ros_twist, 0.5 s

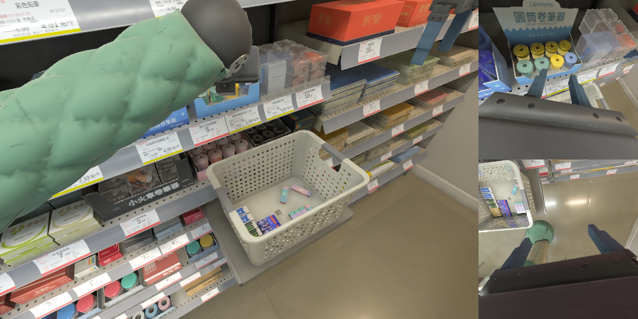R 576 -494 1375, 0 0 -100, 0 -100 0, 110. L 800 -139 1344, 65 -48 -58, -59 -81 0, 43. Camera 417 97 1533, 61 -39 -69, -58 -81 -5

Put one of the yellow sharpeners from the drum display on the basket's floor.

right_twist: {linear: {x: 0.000, y: 0.000, z: 0.000}, angular: {x: 0.00, y: 0.00, z: 0.00}}
right_gripper: {position: 0.110}
left_twist: {linear: {x: 0.099, y: -0.051, z: -0.027}, angular: {x: -0.06, y: -0.07, z: -0.38}}
left_gripper: {position: 0.041}
